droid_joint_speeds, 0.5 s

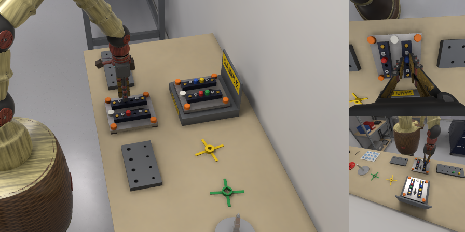R joints -40 18 40 92 0 29 40, 441 338 74, 1 0 -100, 0 100 0, 16. Torso joints 265. Base. Camera 308 -1055 1298, 17 70 -69, 97 -23 0

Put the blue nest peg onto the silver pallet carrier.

[0.00, 0.02, 0.01, -0.01, 0.01, -0.02, -0.01, 1.00, 0.000, 0.000, 0.000, 0.000]
